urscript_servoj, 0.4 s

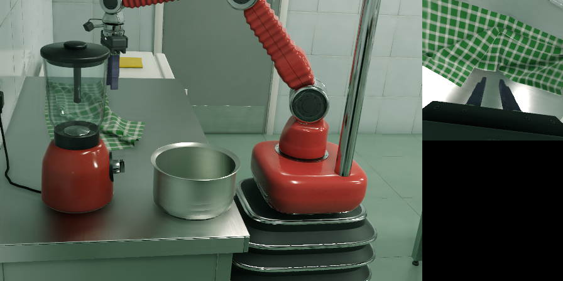R joints 18 31 74 -1 74 -32, 633 -199 100, 1 -1 -100, 26 -97 2, 38. Camera 690 1697 693, -19 -90 -38, -98 18 7
servoj([0.3108, 0.5452, 1.2865, -0.0088, 1.2935, -0.5667])
rq_move(180)

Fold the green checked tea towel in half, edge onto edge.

servoj([0.2284, 0.4002, 1.5385, -0.0023, 1.2033, -0.1675])
